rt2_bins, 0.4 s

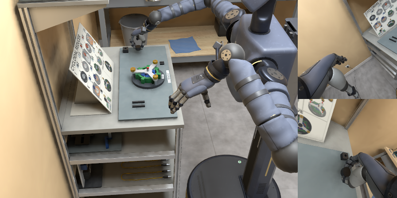R 520 -538 55, 0 0 -100, 88 -48 0, 26, tips 15 27 124, 24 68 125, 6 69 125, -10 41 57, -21 41 52. L 340 300 336, 0 0 -100, -100 0 0, 96, tips 15 12 123, 21 -106 124, 4 -106 125, -13 -107 122, -28 -104 102. Base. Camera 481 1111 1053, -1 -76 -65, -100 3 -2

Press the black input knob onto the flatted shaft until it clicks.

0 115 196 148 128 128 128 226 129 134 124 128 125 127 128 125 126 128 129 127 128 128 128 128 128 128 128 128 128 0 128 128 128 128 128 128 128 128 128 128 128 128 128 128 128 128 128 128
